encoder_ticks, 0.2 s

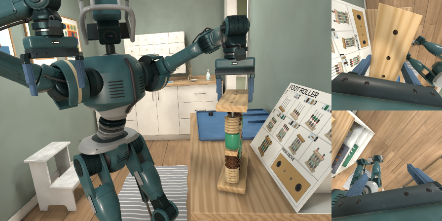R joints 17 119 19 123 -45 102 -141, 259 -326 345, 0 0 -100, 0 -100 0, 110. L joints 115 15 -105 66 -65 93 -21, 540 80 262, 0 0 -100, -94 -35 0, 79. Torso joints 407. Base. Camera 841 -560 408, -66 71 -25, 74 67 -7
2238,3405,2268,3447,1535,3206,439,110,3356,2220,856,2799,1309,3108,1809,79,407,0,0,2048

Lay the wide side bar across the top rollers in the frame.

2239,3404,2268,3447,1535,3207,439,110,3353,2220,855,2799,1307,3105,1809,70,407,0,0,2048
